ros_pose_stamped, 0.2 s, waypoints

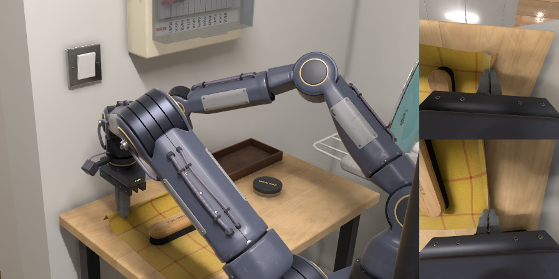R 588 -27 37, 3 0 -100, 100 0 3, 2. L 586 131 37, 4 0 -100, 100 0 4, 2. Base. Camera -320 760 722, 65 -64 -42, -69 -72 4
right_pose: {position: {x: 0.5876, y: -0.0272, z: 0.0372}, orientation: {x: 0.708, y: 0.706, z: 0.013, w: 0.011}}
right_gripper: {position: 0.0019}
left_pose: {position: {x: 0.5863, y: 0.1314, z: 0.0373}, orientation: {x: 0.709, y: 0.705, z: 0.013, w: 0.014}}
left_gripper: {position: 0.0018}
base: {forward: 0.0000, left: 0.0000, turn_left: 0.000}

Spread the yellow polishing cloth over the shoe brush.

right_pose: {position: {x: 0.5803, y: -0.0264, z: 0.0525}, orientation: {x: 0.708, y: 0.705, z: 0.029, w: 0.029}}
right_gripper: {position: 0.0029}
left_pose: {position: {x: 0.5797, y: 0.1318, z: 0.0547}, orientation: {x: 0.708, y: 0.705, z: 0.030, w: 0.032}}
left_gripper: {position: 0.0000}
base: {forward: 0.0005, left: 0.0009, turn_left: 0.000}
